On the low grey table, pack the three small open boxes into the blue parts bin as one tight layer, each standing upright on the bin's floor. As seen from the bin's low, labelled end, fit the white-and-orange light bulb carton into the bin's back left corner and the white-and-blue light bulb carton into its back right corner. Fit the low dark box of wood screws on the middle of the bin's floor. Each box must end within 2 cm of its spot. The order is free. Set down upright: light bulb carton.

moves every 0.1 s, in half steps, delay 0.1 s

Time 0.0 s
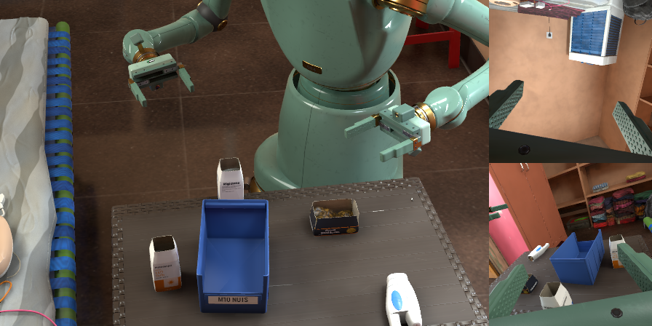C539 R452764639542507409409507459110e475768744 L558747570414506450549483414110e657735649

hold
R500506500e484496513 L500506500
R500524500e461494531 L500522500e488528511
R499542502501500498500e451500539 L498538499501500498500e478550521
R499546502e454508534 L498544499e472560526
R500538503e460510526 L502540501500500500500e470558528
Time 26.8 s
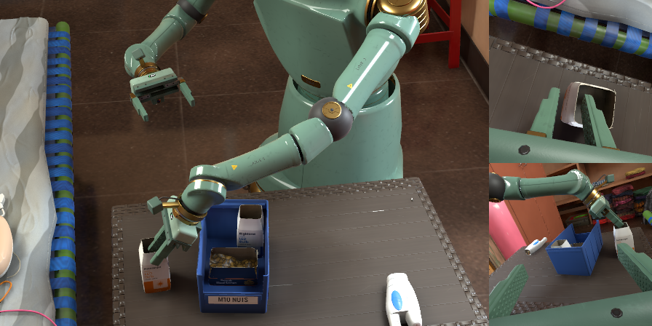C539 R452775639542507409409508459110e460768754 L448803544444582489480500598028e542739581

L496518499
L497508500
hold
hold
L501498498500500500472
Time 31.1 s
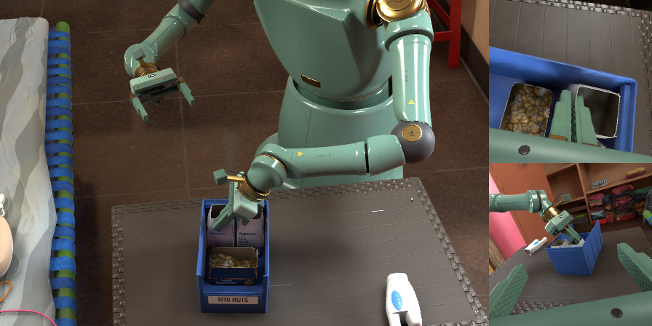C539 R452775639542507409409508459110e460767754 L481806570443582501502500600002e584745570

hold
L502502501502500501526
hold
L500500500500500500500
L500498500
L506482499
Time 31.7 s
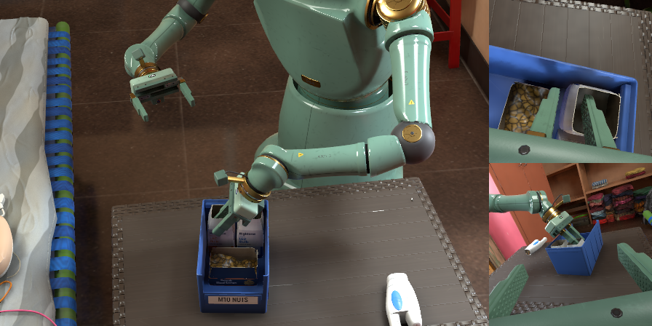C539 R452775639542507409409508459110e460767754 L481806570443582501502500600028e584746570

L513458499
L520430499500500500540
L527414500500500500540e531452477
L529412501500500500531e532448479
L527416500
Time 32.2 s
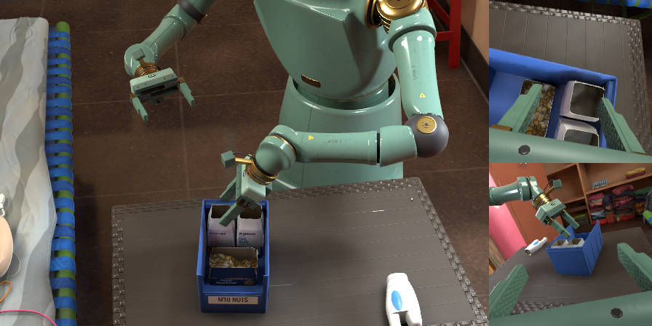C539 R452775639542507409409508459110e460767754 L486791570443582501502500600068e589739567

L523426499
L520440499
L514460500
L506480502
hold
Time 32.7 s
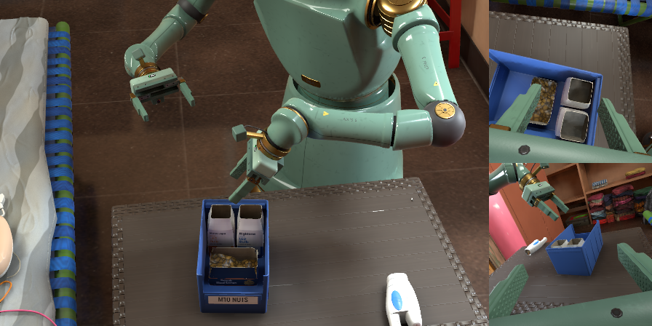C539 R452775639542507409409508459110e460767754 L491776570443582501502500600070e595730564

L499498502
L500498500
hold
hold
hold
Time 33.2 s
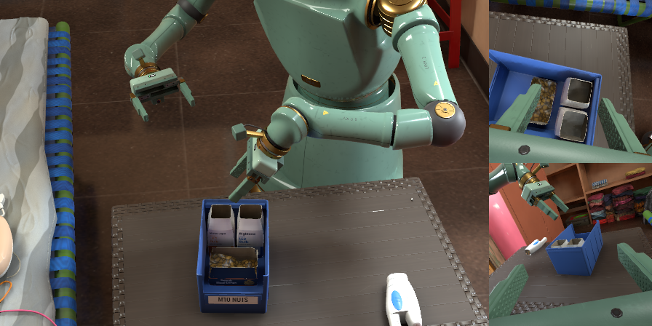C539 R452775639542507409409508459110e460767754 L491776570443582501502500600070e595730564

hold
hold
hold
hold
hold
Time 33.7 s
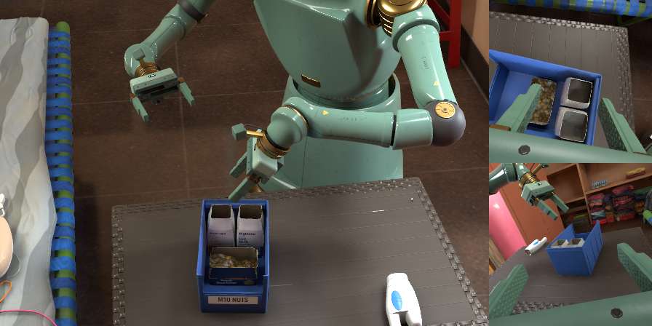C539 R452775639542507409409508459110e460767754 L491776570443582501502500600070e595730564

done
